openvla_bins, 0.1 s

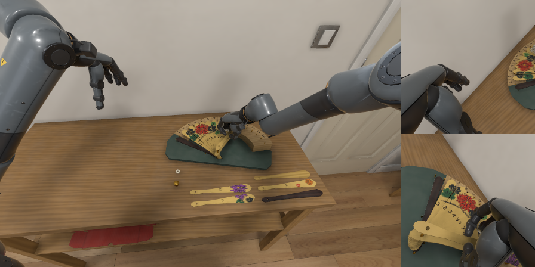R 113 9 734, -1 74 68, -63 -53 57, 3, tips 17 32 108, 25 56 108, 6 45 64, -14 43 57. L -249 -116 487, 0 70 71, -14 70 -70, 96, tips 17 13 122, 29 -106 123, 6 -107 125, -18 -107 121. Base. Head 8 45. Camera 610, 0 -70 -71

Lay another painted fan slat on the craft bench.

128 126 125 128 128 128 0 128 128 128 128 128 128 128 128 128 128 128 128 128 128 128 128 128 128 255 128 128 128 128 128 128 128 128 128 128 128 128 128 128 128 128 128
